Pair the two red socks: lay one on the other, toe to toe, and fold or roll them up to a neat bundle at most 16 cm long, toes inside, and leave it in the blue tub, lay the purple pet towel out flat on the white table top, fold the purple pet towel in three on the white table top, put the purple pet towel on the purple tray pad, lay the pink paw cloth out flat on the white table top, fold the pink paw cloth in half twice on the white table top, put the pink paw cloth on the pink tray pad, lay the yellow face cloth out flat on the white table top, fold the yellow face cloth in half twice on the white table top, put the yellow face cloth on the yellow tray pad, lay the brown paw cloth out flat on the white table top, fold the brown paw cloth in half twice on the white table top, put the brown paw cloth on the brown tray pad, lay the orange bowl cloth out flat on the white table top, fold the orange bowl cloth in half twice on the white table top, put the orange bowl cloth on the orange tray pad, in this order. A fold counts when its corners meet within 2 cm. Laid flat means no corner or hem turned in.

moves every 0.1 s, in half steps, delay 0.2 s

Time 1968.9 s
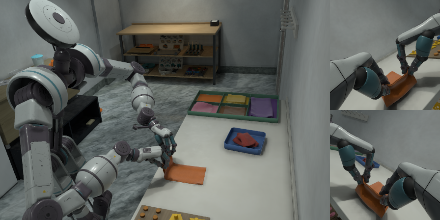C527 R483733560539589522591459508000t520548654i532563655m506561654e379698446 L491732584522589460427542554000t521453654i529436655m506438654e438666729

R527486489505500517500e540472487 L525488494505500517500
R527488489505500515500 L525488494505500517500
R529492489505500515500 L525490494505500517500
R529490491505500517500 L527488493505500515500
R529490491505500517500 L529490493505500515500
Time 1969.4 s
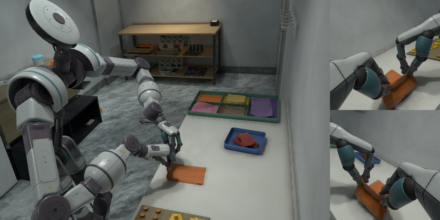C527 R490730558525593526596472506000t520548654i532563655m506561654e389692443 L496729582508593464422528555000t521453654i529436655m506438654e447659726

R529492489505500517500 L529492493505500517500
R521496492504500511500 L521494494504500513500
L512496498
R502500500500500502500
hold
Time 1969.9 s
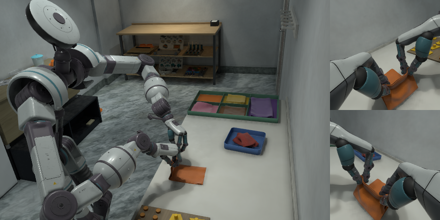C527 R495729556515594529598483505000t520548654i532563655m506561654e395688443 L502728580497594467419517556000t521453654i529436655m506438654e454654722

hold
R500502498
R504502497500500502500 L504502499500500502500e508490497
R515498493501500508500 L514500498503500508500
R525496492504500513500e530478497 L525496494504500513500
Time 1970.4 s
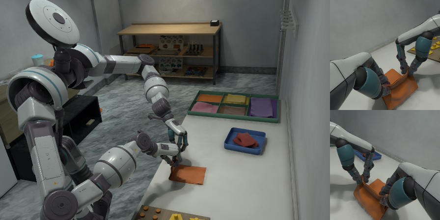C527 R495728556514595529599484505000t520548654i532563655m506561654e396688443 L502728580497594467419517556000t521453654i529436655m506438654e455653722

R531498489505500515500 L531496493505500517500
R531498489505500515500 L533498492505500517500
R531498489505500515500 L529498491505502515500
R529500489502500514500 L527498493504502513500
R529504491502500512500 L529502493504500511500
